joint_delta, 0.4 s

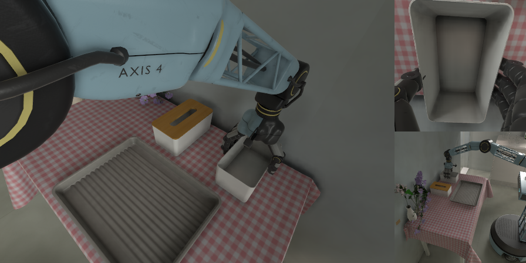R joints 16 73 10 42 -10 64 -99, 969 -197 89, 2 1 -100, 1 100 1, 120, tips 0 -75 176, 30 68 178, 0 67 178, -30 67 178. Torso joints 529. Camera 545 -284 550, 59 42 -69, 62 -78 6

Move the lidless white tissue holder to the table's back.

R500502500499500498500508t500495500i500505500m500505500r500505500
